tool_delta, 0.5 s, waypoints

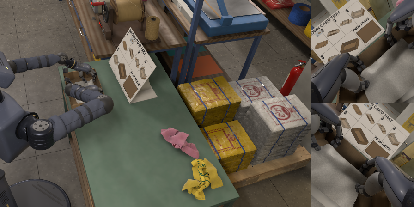R -215 1402 1380, 21 95 22, 76 -30 57, 35, tips 14 22 124, 23 72 125, 6 72 125, -10 41 66, -21 39 60. L -269 1402 1527, 31 95 -3, -94 30 -15, 35, tips 15 -22 125, 24 -72 126, 7 -72 125, -10 -40 66, -21 -39 59. Base. Camera 2270, 8 72 69, 99 -11 0

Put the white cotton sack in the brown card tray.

R503493452515504502505t500497500i500500500m500502500r500500500l500500500 L503506450485502498501t500501500i500500500m500500500r500500500l500500500 B500500500
